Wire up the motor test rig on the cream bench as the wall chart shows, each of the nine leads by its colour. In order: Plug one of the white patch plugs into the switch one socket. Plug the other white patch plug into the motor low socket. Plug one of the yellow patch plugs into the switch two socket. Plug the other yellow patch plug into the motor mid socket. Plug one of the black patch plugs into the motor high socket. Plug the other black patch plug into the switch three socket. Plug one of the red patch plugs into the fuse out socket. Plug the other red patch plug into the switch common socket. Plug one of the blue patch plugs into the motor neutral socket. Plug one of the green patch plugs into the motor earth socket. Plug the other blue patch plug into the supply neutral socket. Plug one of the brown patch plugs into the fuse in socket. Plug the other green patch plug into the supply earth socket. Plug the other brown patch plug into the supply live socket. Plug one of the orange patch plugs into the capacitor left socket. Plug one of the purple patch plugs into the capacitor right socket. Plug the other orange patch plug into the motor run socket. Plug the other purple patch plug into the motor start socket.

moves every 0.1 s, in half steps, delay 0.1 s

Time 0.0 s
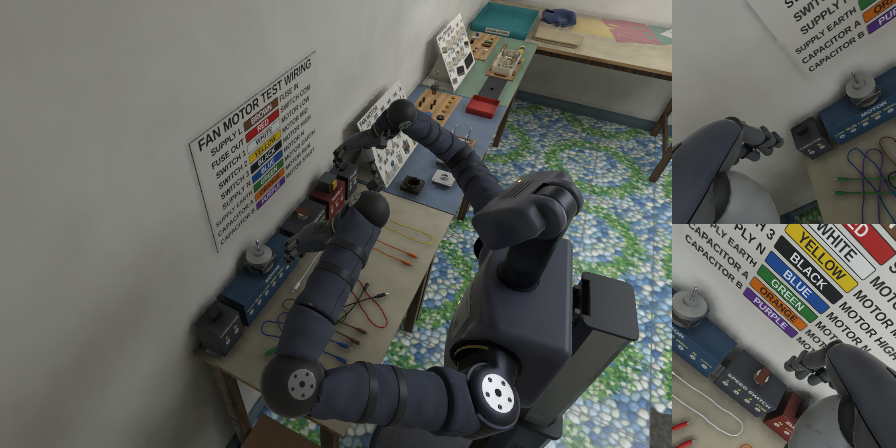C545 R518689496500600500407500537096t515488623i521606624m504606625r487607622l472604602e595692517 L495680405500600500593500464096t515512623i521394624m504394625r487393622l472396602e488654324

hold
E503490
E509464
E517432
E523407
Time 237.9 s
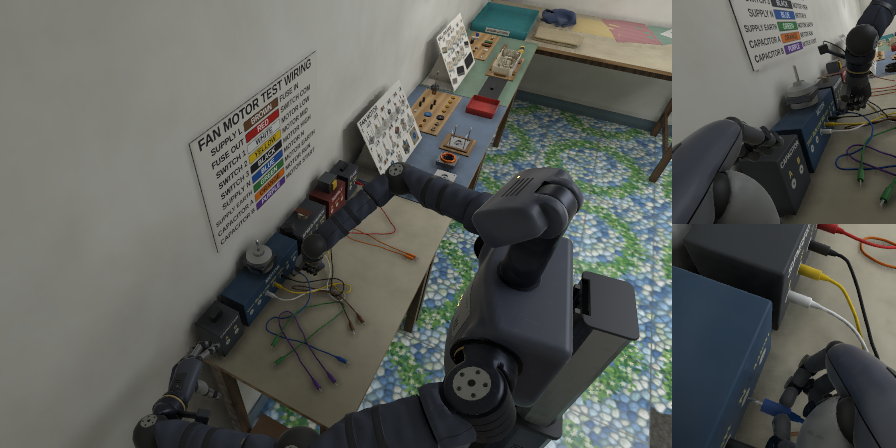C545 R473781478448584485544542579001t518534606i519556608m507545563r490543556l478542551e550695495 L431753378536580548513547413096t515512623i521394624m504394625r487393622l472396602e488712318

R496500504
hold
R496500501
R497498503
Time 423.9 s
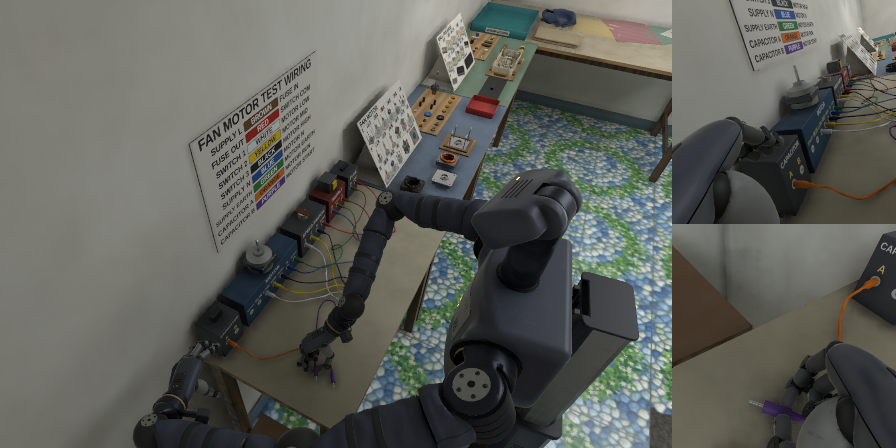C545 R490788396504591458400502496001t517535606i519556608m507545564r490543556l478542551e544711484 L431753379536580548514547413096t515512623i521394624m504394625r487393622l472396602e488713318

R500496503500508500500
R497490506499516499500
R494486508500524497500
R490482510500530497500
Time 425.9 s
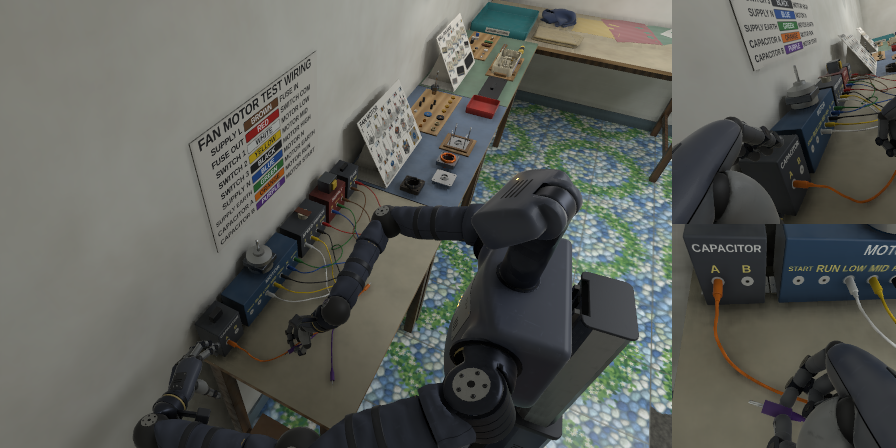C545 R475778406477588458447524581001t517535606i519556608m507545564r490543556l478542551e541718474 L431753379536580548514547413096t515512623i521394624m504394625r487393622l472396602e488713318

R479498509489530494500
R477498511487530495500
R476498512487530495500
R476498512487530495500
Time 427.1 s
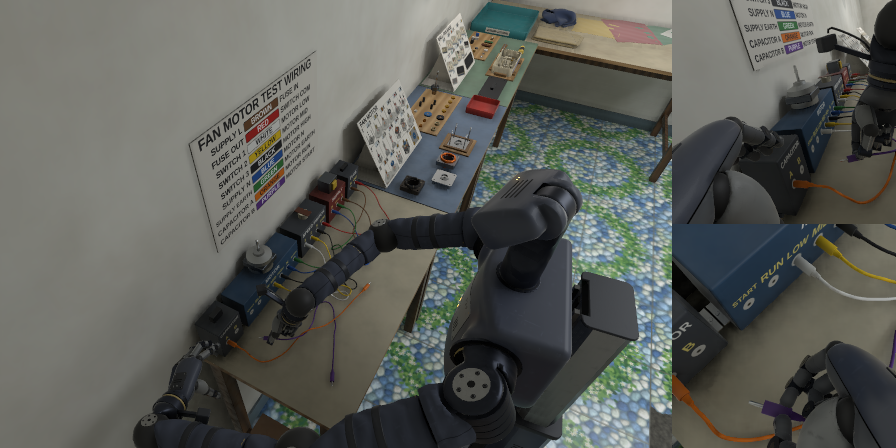C545 R457777413453577457510553584001t517535606i519556608m507545564r490543556l478542551e538722464 L431753379536580548514547413096t515512623i521394624m504394625r487393622l472396602e488713318

R462512506491532503500
R462514506490530504500
R467516506491528503500e487492469
R473514506493524504500e484484474
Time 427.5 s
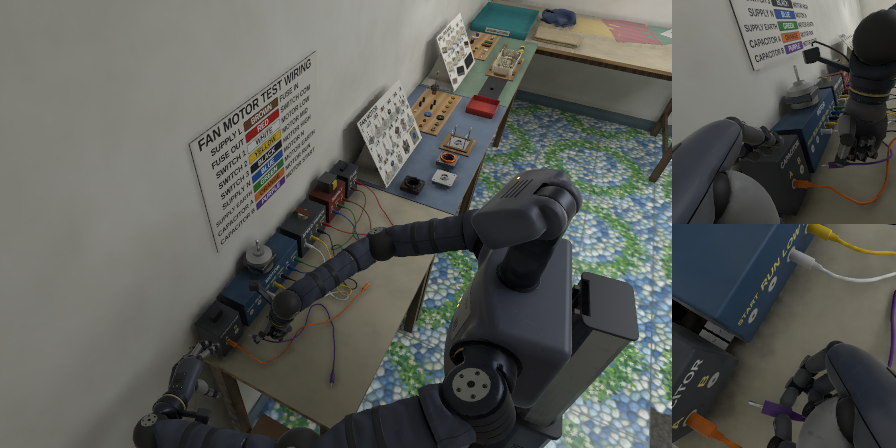C545 R449779415442573464528559576001t517535606i519556608m507545564r490543556l478542551e535722456 L431753379536580548514547413096t515512623i521394624m504394625r487393622l472396602e488713318

R477508505496516504500e488484481
R484504504497510503500e490488484
R493502501e495494491
R499500501500502500500
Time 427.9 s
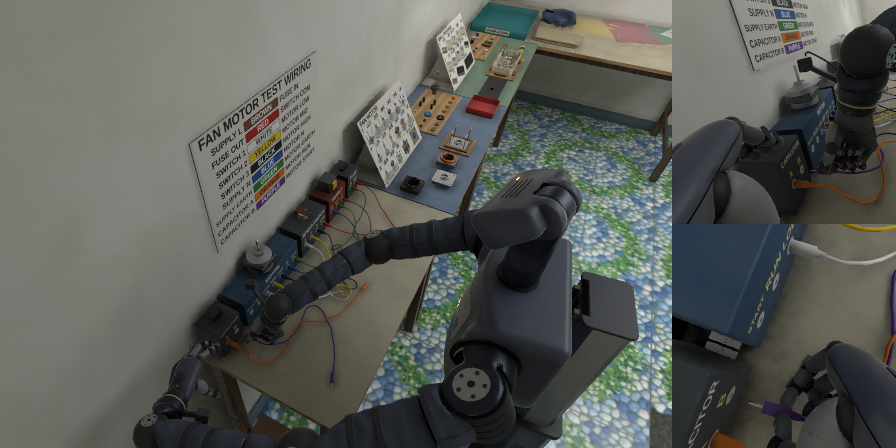C545 R443782416436571469536563569001t517535606i519556608m507545564r490543556l478542551e532719451 L431753379536580548514547413096t515512623i521394624m504394625r487393622l472396602e488713318

hold
R500498500
Rt502504498i501495496m500500499
R497498500500502500500
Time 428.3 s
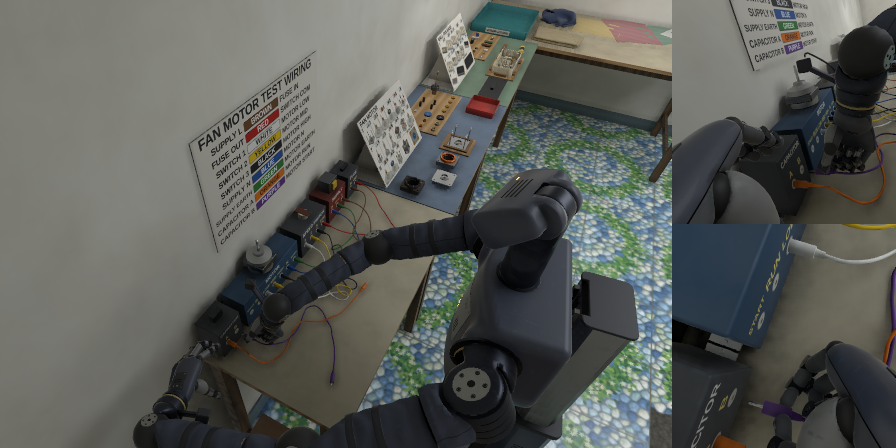C545 R443782416436571470537563569001t517535606i519556608m507545564r490543556l478542551e532719451 L431753379536580548514547413096t515512623i521394624m504394625r487393622l472396602e488713318

R494496503500504500500
R491496503500504500500e492484494
R491496503500504500500e490482496
hold
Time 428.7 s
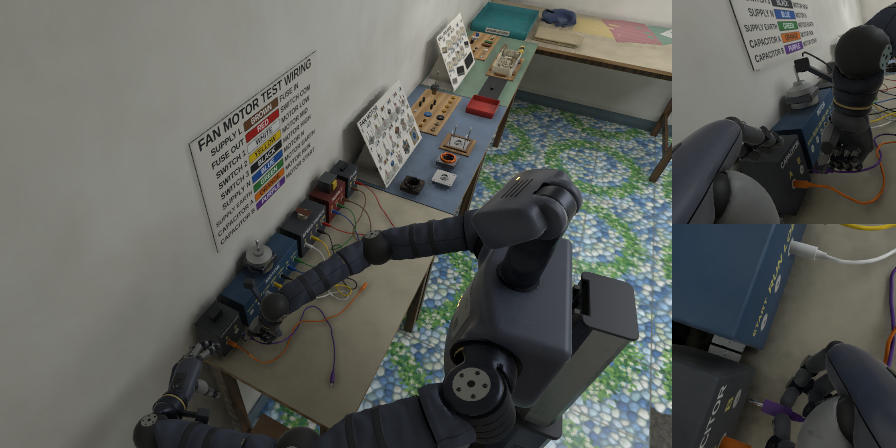C545 R442781416435571471538563568001t518534606i519556607m507545563r490543556l478542551e531717449 L431753379536580548514547413096t515512623i521394624m504394625r487393622l472396602e488713318

hold
hold
hold
R499500501
R496500501
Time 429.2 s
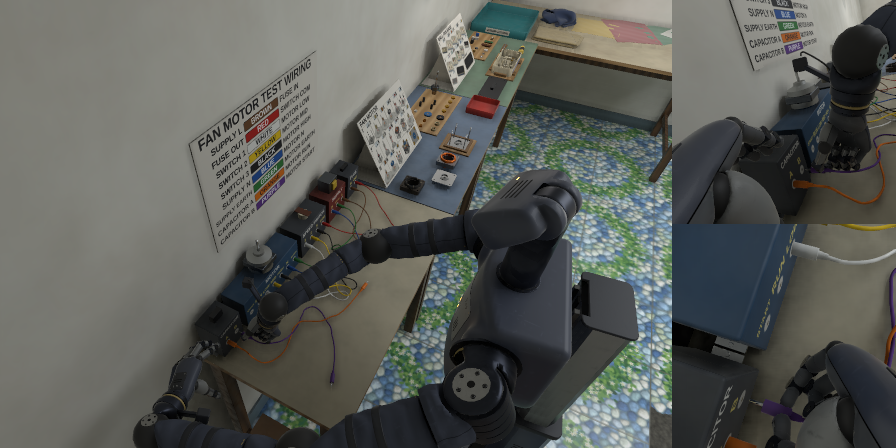C545 R441781417435571472539563567001t519534606i519556607m507545563r490543556l478542551e531716449 L431753379536580548514547413096t515512623i521394624m504394625r487393622l472396602e488713318

R494498500
R496498498
R497498500
R497498503
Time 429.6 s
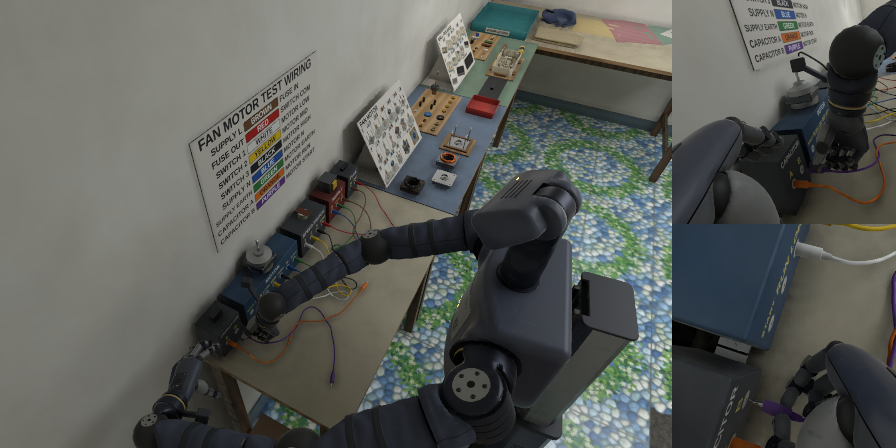C545 R440781417435571472539563567001t519534606i519556607m507545563r490543556l478542551e530716448 L431753379536580548514547413096t515512623i521394624m504394625r487393622l472396602e488713318

hold
R497500500
R497500500
R499500501
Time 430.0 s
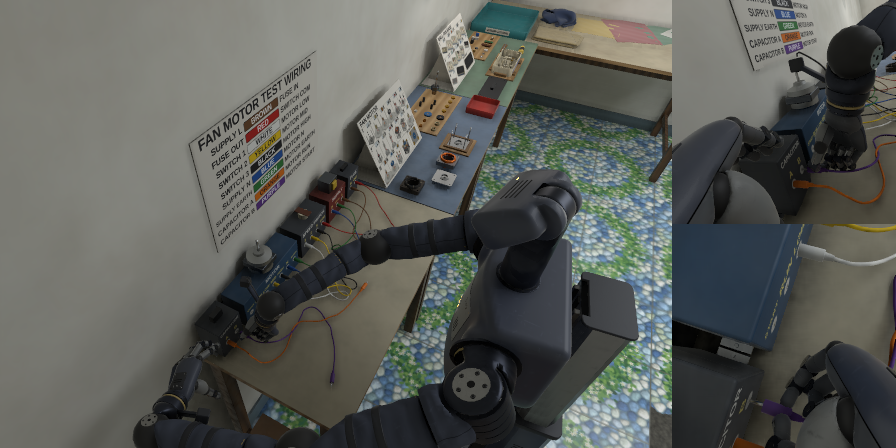C545 R439781417435571472539563567001t519534606i519556607m507545563r490543556l478542551e530716447 L431753379536580548514547413096t515512623i521394624m504394625r487393622l472396602e488713318

hold
R497500503
hold
R497498503
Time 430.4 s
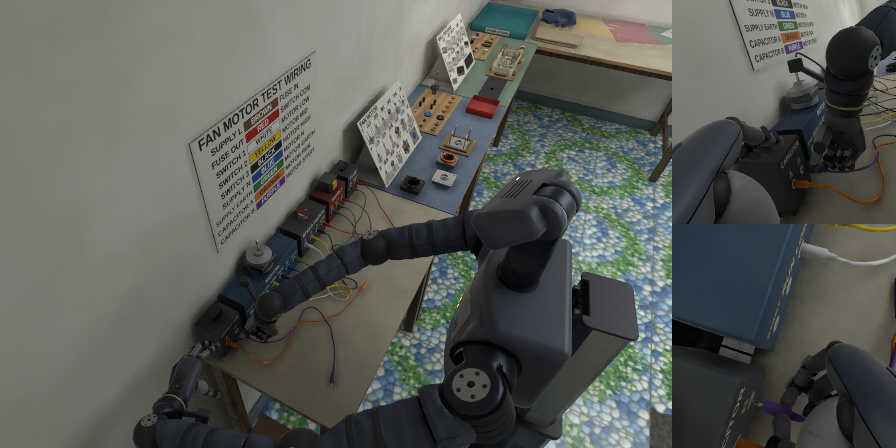C545 R439781417435571472539563567001t518534606i519556607m507545563r490543556l478542551e530715447 L431753379536580548514547413096t515512623i521394624m504394625r487393622l472396602e488713318

R497500503
R497500503t500504499i501495498
R497500503t500505498
hold
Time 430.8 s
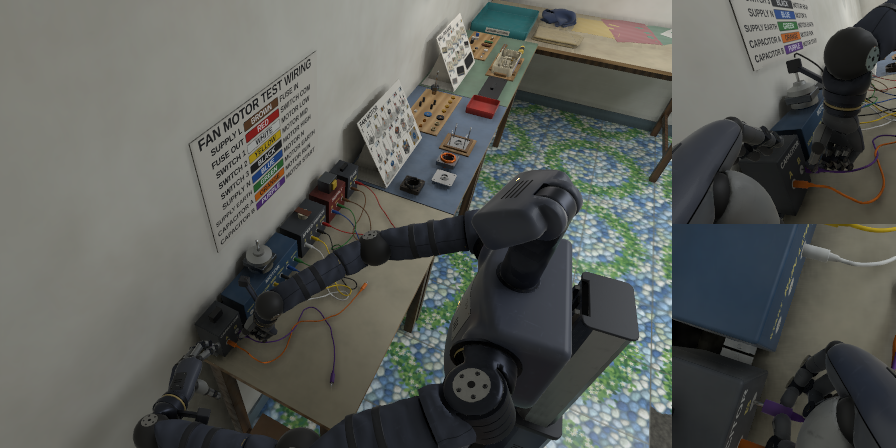C545 R439781418435571472539563567001t518535606i519556607m507545563r490543556l478542551e530715447 L431753379536580548514547413096t515512623i521394624m504394625r487393622l472396602e488713318

R496500501
hold
R500500500
hold
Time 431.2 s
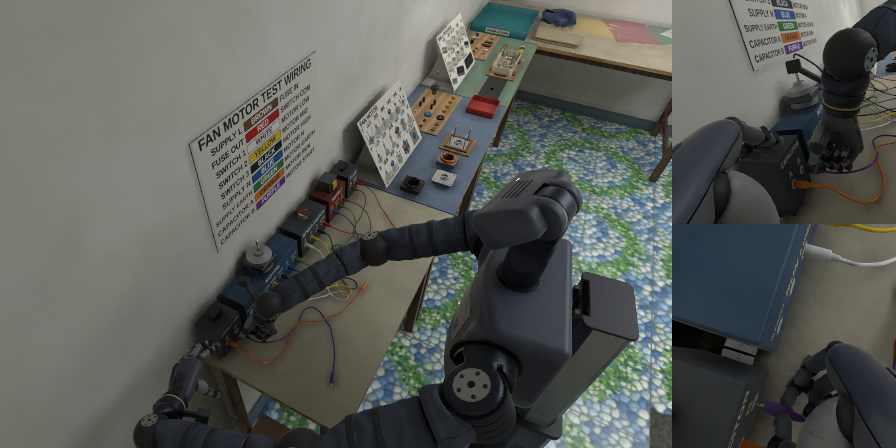C545 R438781418435571472539563567001t517535606i519556608m507545563r490543556l478542551e530715446 L431753379536580548514547413096t515512623i521394624m504394625r487393622l472396602e488713318

hold
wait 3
Ri501494497
R499498501t501511494i502488493m500500502r500500501l500499501
Rt503518489i504482488
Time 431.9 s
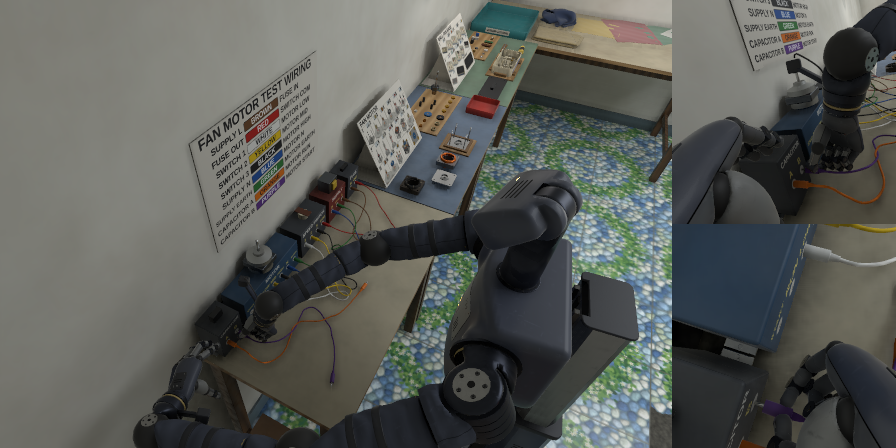C545 R438781418435571472539563567001t517535606i519556608m507545563r490543556l478542551e530715446 L431753379536580548514547413096t515512623i521394624m504394625r487393622l472396602e488713318

R496498501t503520488i504480486m500500501
Rt503521488m500500499r500500499
R497498503l501501499
R497498503
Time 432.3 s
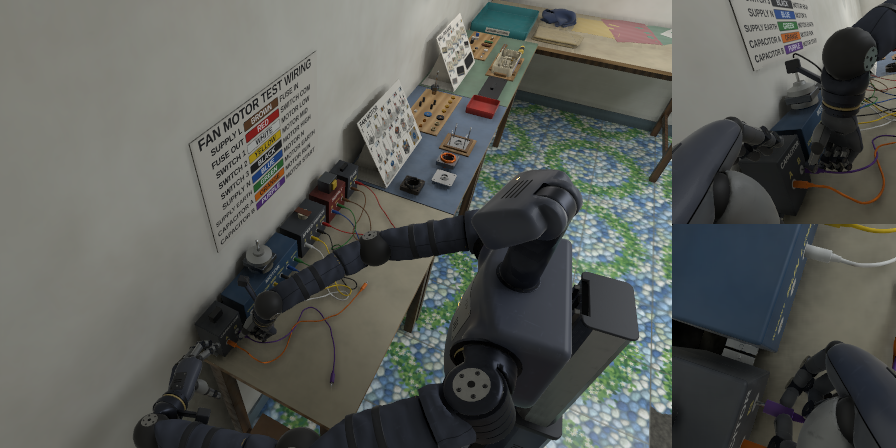C545 R438781418435571472539563567000t517535606i519556608m507545564r490543557l478541552e530715446 L431753379536580548514547413096t515512623i521394624m504394625r487393622l472396602e488713318

R494498503r500501499
R493500504
R493500504
R491500505
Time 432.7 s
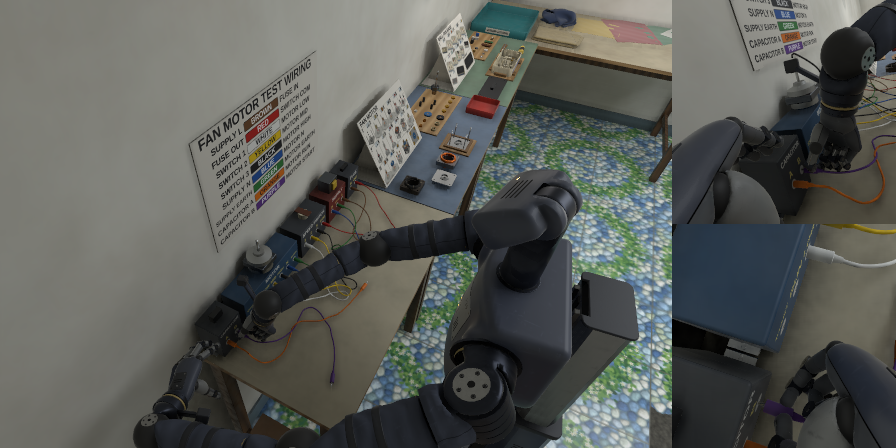C545 R438780418435571472539563567000t517536606i518556609m507545563r490543556l479542551e529715445 L431753379536580548514547413096t515512623i521394624m504394625r487393622l472396602e488713318

R490500507
R489498508
R487498510
R486500508
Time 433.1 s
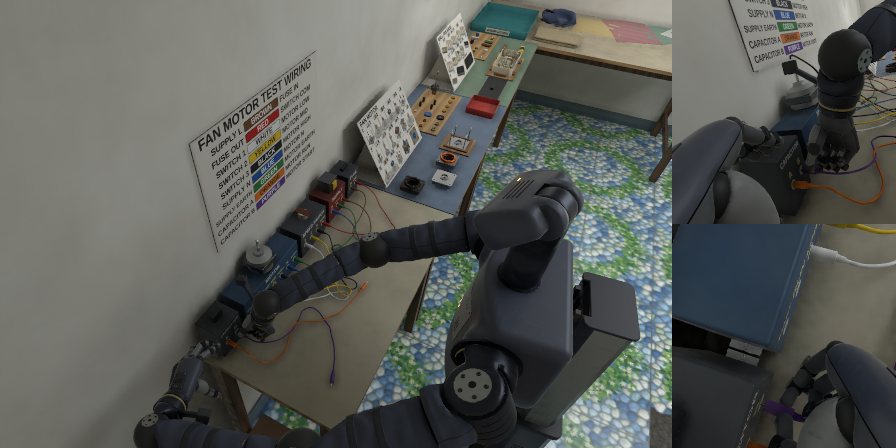C545 R437781418435571472539563567000t516536606i518556609m507545563r490543556l479542551e529714444 L431753379536580548514547413096t515512623i521394624m504394625r487393622l472396602e488713318

R486500508
R487500510
R484500510
R483500511
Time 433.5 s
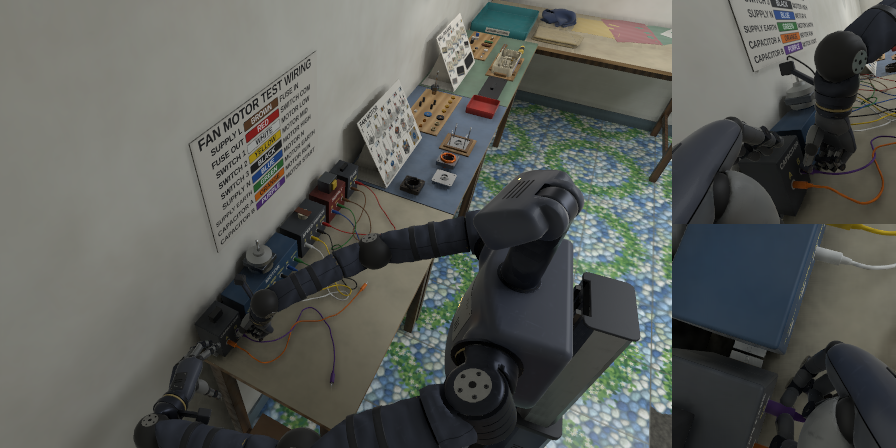C545 R436781419435571472539563567000t516536606i518556608m507545563r490543556l479542551e529714442 L431753378536580548513547413096t515512623i521394624m504394625r487393622l472396602e488713318

R481500512
R480500514
hold
hold
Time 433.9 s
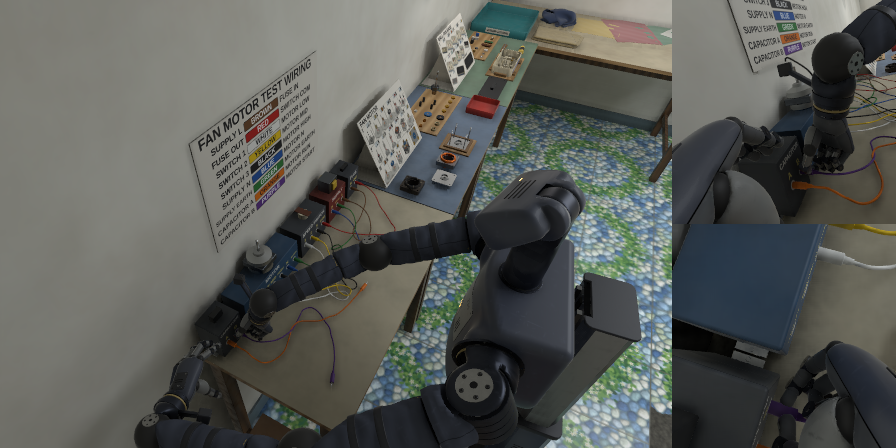C545 R435781419435571472539563567000t514536605i518556608m507545563r490543556l479542551e528713441 L431753378535580548513547413096t515512623i521394624m504394625r487393622l472396602e488713318

R486500511
R489500508
R493500507
R496500504
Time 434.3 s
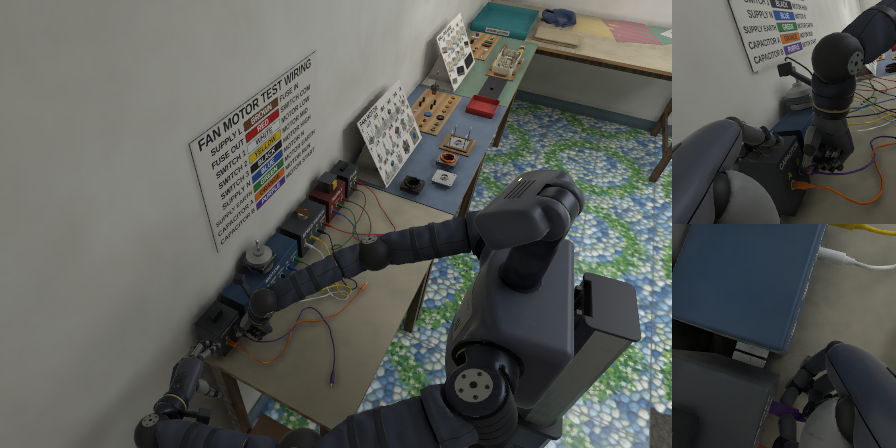C545 R435781419435571472539563567000t514536605i518556609m507545563r490543556l479542551e528714441 L431753378536580548513547413096t515512623i521394624m504394625r487393622l472396602e488713318

R500500503
R503500500
R506500497
R507500496
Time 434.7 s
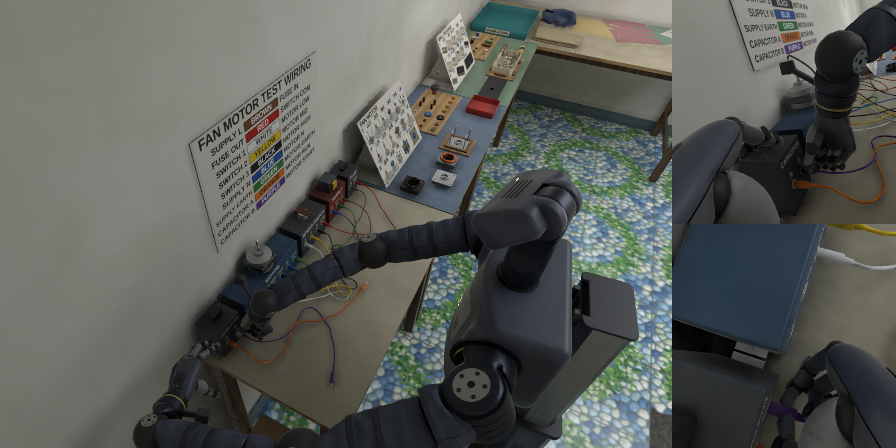C545 R435781419435571472539563567000t515536606i518556609m507545563r490543556l479542551e529714443 L431753379536580548514547413096t515512623i521394624m504394625r487393622l472396602e488713318

Rt504516490i504483488m500501499
R506500497
Rt503518488i504482487
Rt504520486i505480485
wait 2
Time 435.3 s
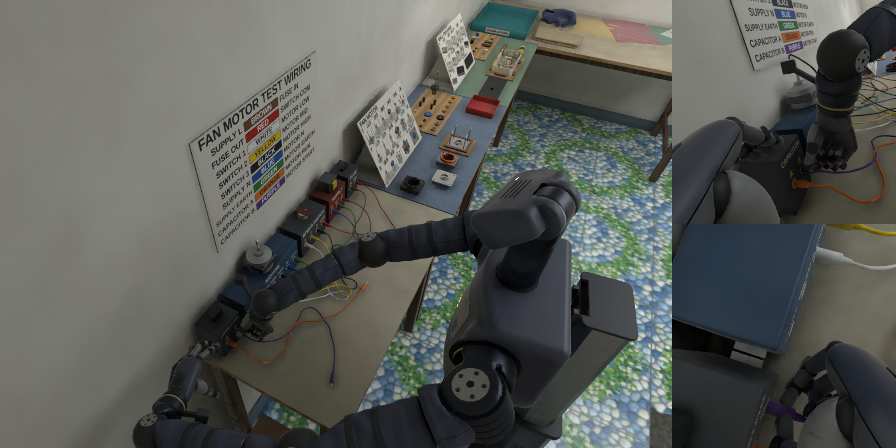C545 R436781419435571472539563568000t516536606i518556609m507546562r490543556l479542551e529714444 L430753379536580548514547413096t515512623i521394624m504394625r487393622l472396602e488713318

R503498500
hold
hold
hold
R501498501
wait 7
Rt503517490i504483489
Rt501507496i502493496
Rt500499500i500501500
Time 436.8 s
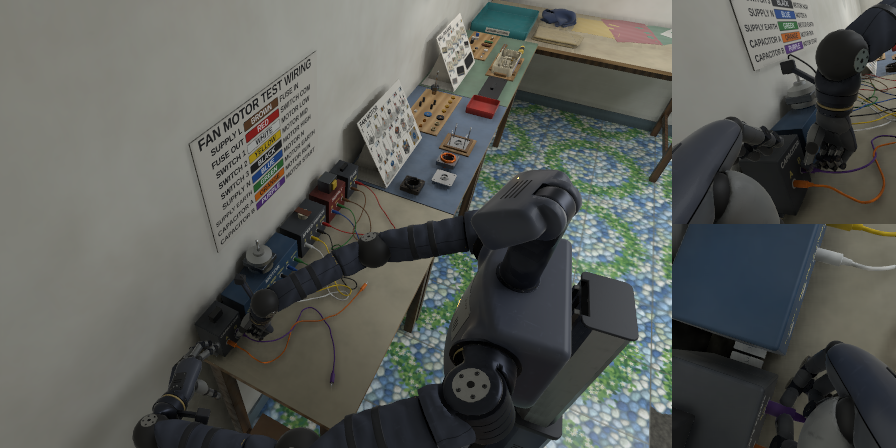C545 R436781419435571472539563567000t516536606i518556609m507546562r490543556l479542551e529714444 L431753379536580548514547413096t515512623i521394624m504394625r487393622l472396602e488713318

R500500500t500498500i499502500
Rt500496501i499503500
Rt500495500i499504499
Rt501492500i499509499m500499505r500500503l500499501
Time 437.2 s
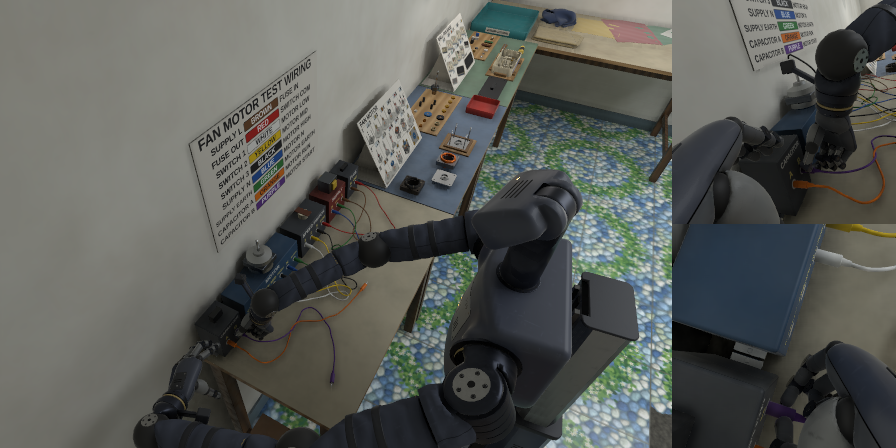C545 R436780419435571472539563567004t515533606i518559609m507546562r490543556l479542551e529714444 L431753379536580548514547413096t515512623i521394624m504394625r487393622l472396602e488713318

Rt501496500i499507499m500498507r500498506l501498505
Rt502499500m500499508r500499504l500498504
Rm499499507r500498505l501498504
Ri500499500r500499504l500498503
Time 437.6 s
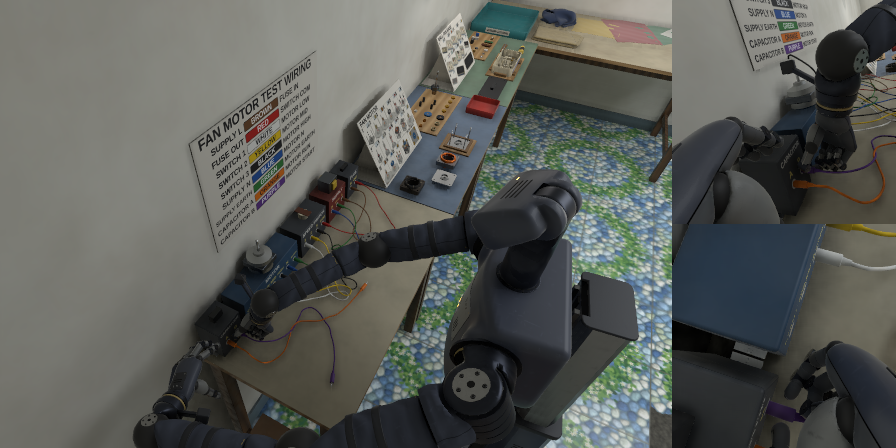C545 R436781419435571472539563567012t517528606i517566608m507544570r490542561l479540555e529714444 L431753379536580548514547413096t515512623i521394624m504394625r487393622l472396602e488713318

Rm500500503r500498503
Rr500500502l500500502
Rr500500502
hold
Rl500500501
hold
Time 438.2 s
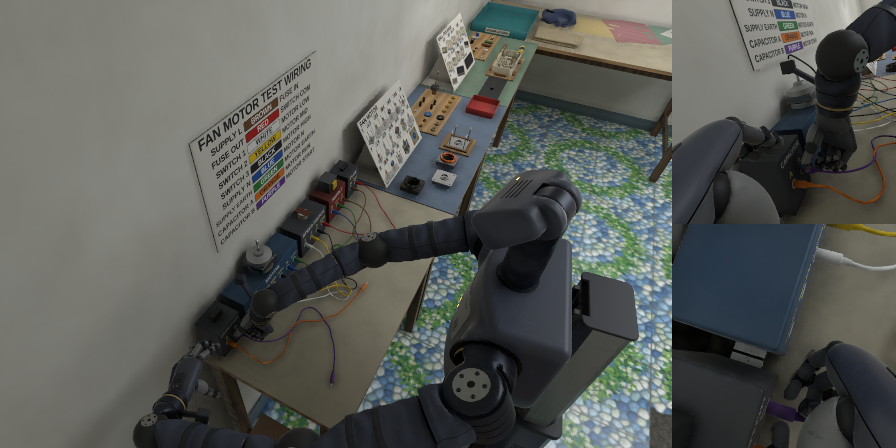C545 R436781419435571472539563567011t517529606i517565608m507544574r490541566l479539559e529714444 L431753379536580548514547413096t515512623i521394624m504394625r487393622l472396602e488713318

R503498500
R516486502
R532472505
R552460514499500501500e518492588
R567454521497500503500e526488602
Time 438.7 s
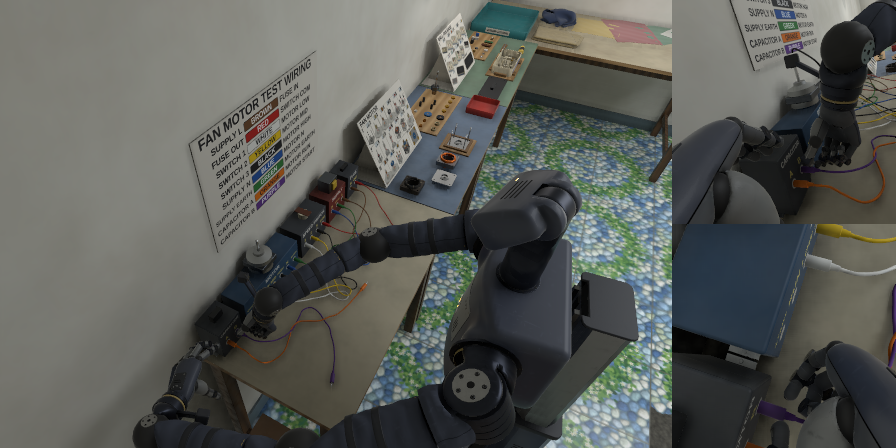C545 R439778419435571472539563567011t517529606i517565608m507544574r490541566l479538559e530714450 L431753378536580548514547413096t515512623i521394624m504394625r487393622l472396602e488713318

R576458530493498504500e540496608
R577462531484498507500
R576466536479498509500
R577472540476496512500
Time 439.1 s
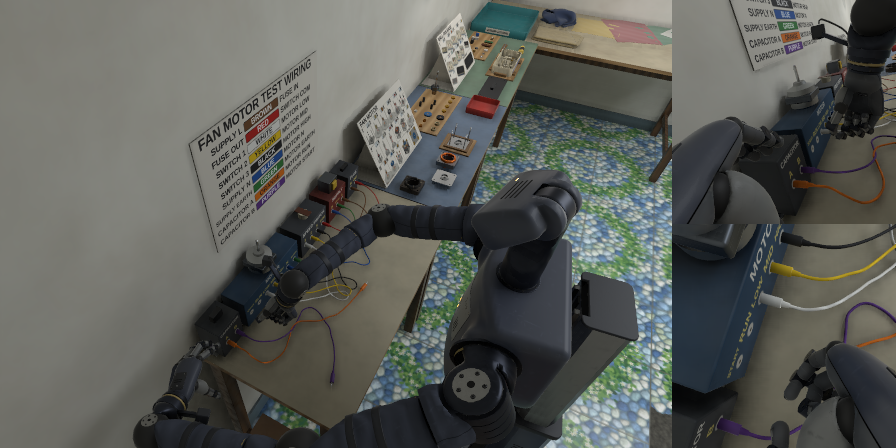C545 R455768425432566468536568564011t517529606i517565608m507544574r490541566l479538559e538713474 L431753379536580548514547413096t515512623i521394624m504394625r487393622l472396602e488713318

R575476547477498514500
R574478557477498514500
R568482562479498512500
R565488565481500509500
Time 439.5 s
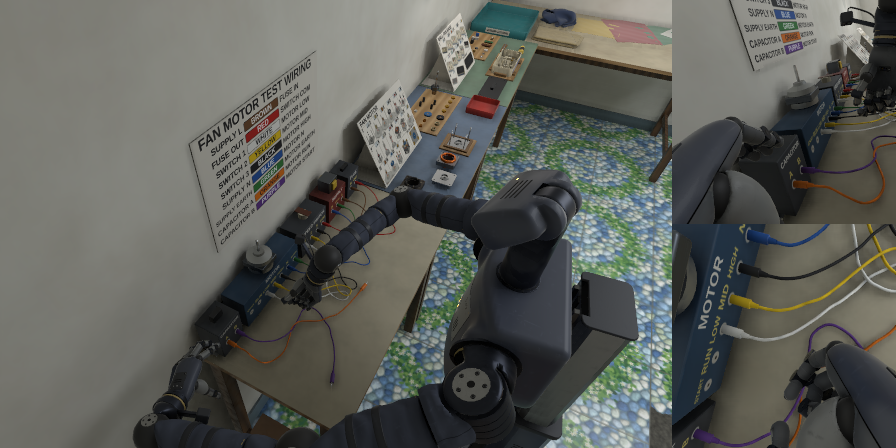C545 R471762435427553456528581551011t517529606i517565608m507544574r490541566l479538559e557715495 L431753379536580548514547413096t515512623i521394624m504394625r487393622l472396602e488713318

R561490569483502508500
R558492572483504508500
R556492573486504508500
R556492576486502508500
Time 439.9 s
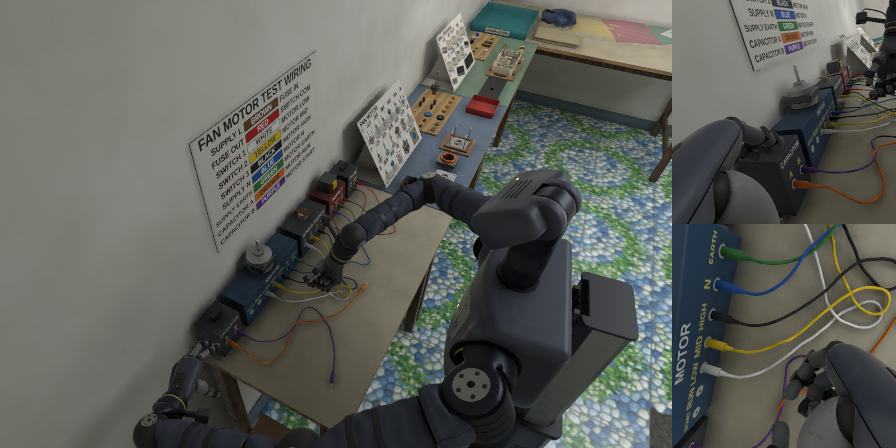C545 R484759450423541451523589539011t517529606i517565608m507544574r490541566l479538559e579713508 L431753379536580548514547413096t515512623i521394624m504394625r487393622l472396602e488713318

R553492576486502508500
R552494575487502510500
R549494575489502508500
R548494576487502507500
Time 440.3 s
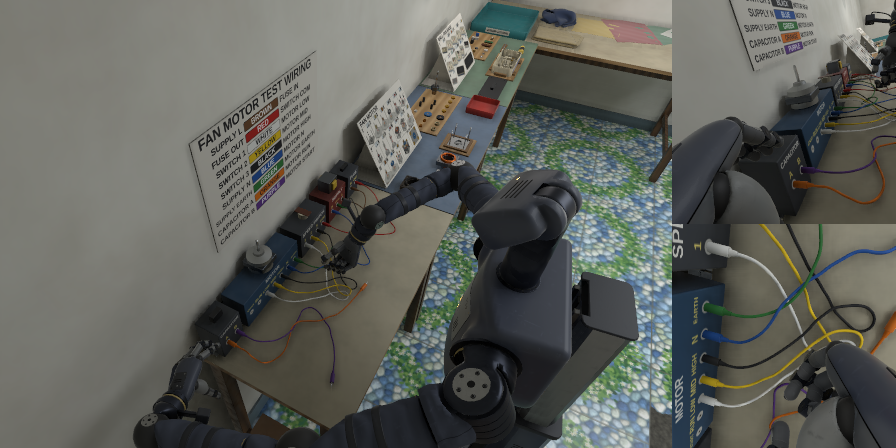C545 R496757467419531449518594529011t517529606i517565608m507544574r490541566l479538559e601706515 L431753379536580548514547413096t515512623i521394624m504394625r487393622l472396602e488713318

R546496577487500507500
R546500580489500508500
R546498580489500508500
R546498577489500508500
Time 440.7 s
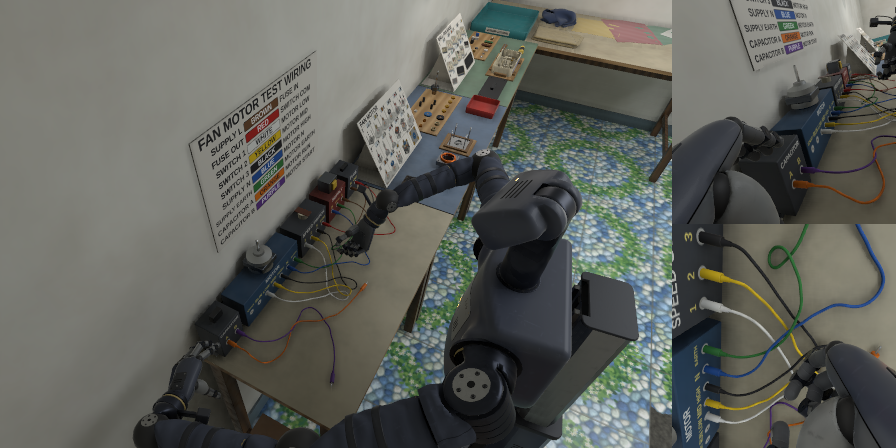C545 R506756484418522448513597520011t517529606i517565608m507544574r490541566l479538559e617698516 L431753379536580548514547413096t515512623i521394624m504394625r487393622l472396602e488713318

R545498576489498508500
R542498576490498507500
R537498570491500505500
R530500560491500505500
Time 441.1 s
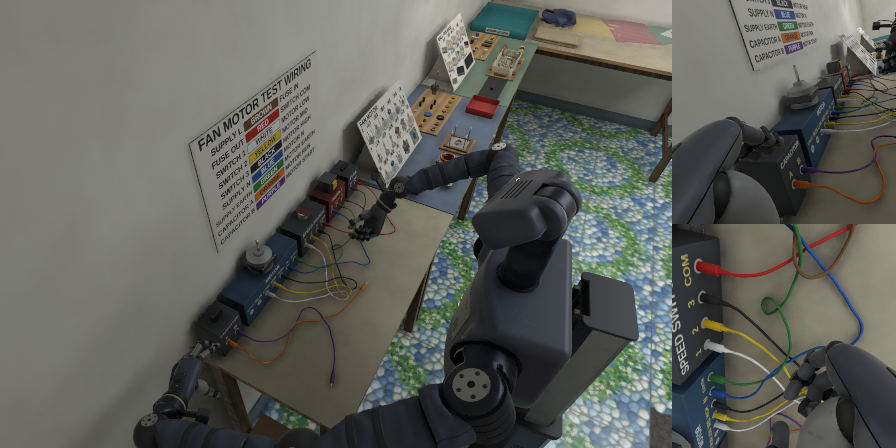C545 R516755501417513446507599512011t517529606i517565608m507544574r490541566l479538559e627691515 L431753379536580548514547413096t515512623i521394624m504394625r487393622l472396602e488713318

R522500543
R514498529497498503500
R508500514
hold
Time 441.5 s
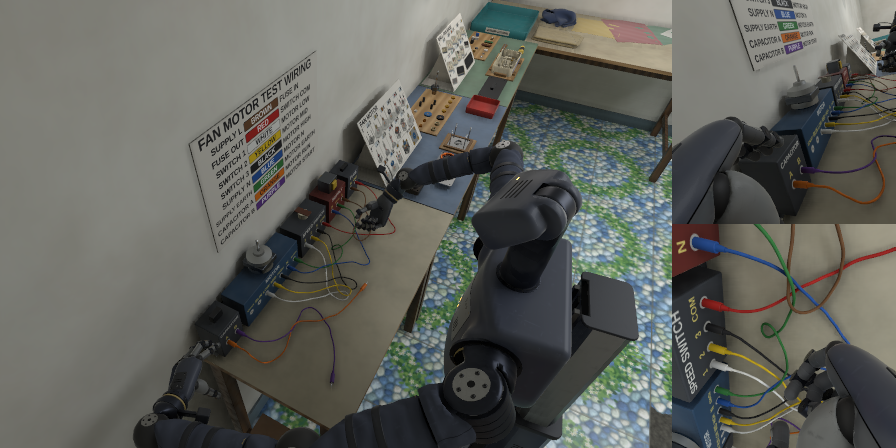C545 R521755512417508445504600508011t517529606i517565608m507544574r490541566l479538559e629690514 L431753379536580548514547413096t515512623i521394624m504394625r487393622l472396602e488713318

R500500500
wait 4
Li498500500m500512501r500507501l500501500
Li496500500m500543488r500533498l502518507
Li495500500m501558464r502561474l505549500
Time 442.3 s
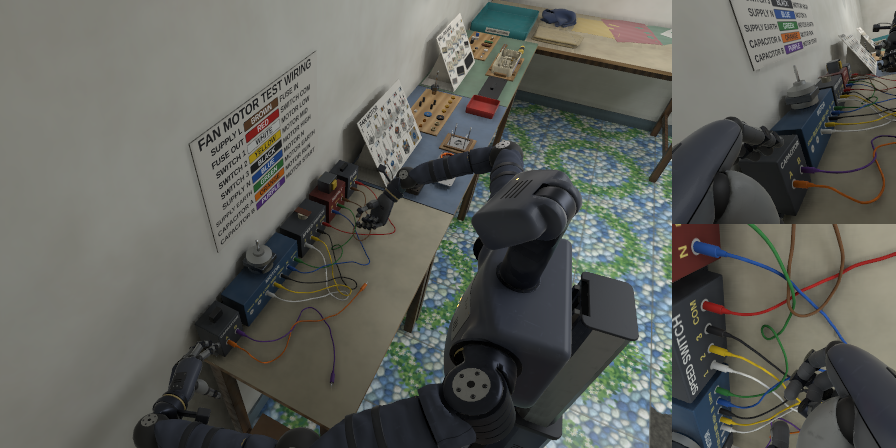C545 R521755512417508445504600507011t517529606i517565608m507544574r490541566l479538559e629690514 L431753379536580548514547413096t515512623i521394624m504396626r488395622l472396602e488713318

Lm502544455r502555453l507562474
Li498500500m502520466r504530452l505543455
Lm501505485r502505472l503515461
Lm501502493r500501489l501500480
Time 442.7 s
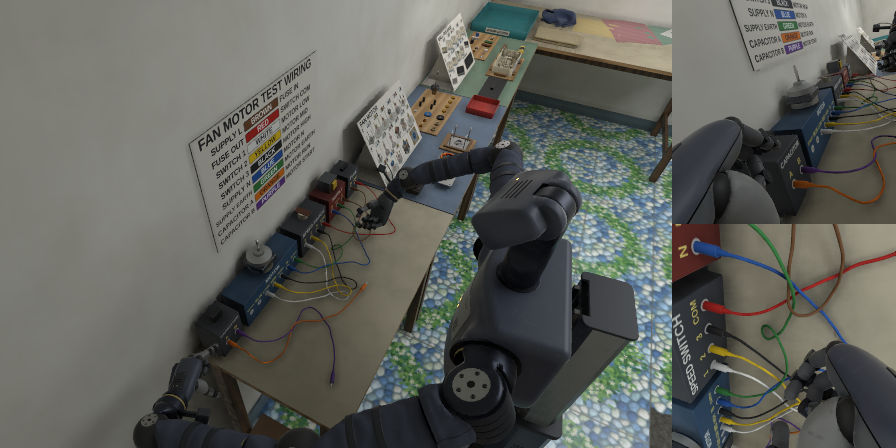C545 R521755512417508445504600507011t517529606i517565608m507544574r490541566l479538559e629690514 L431753379536580548514547413072t515512623i516396624m506455582r490459579l478461581e488713318

Lm500500495r500500495
L507502504500498500500t500493501i500507501l501500497
L522504515497492500500t500488501i500511501r500500498
L541506522496486498500t500488501i500512501l500500499
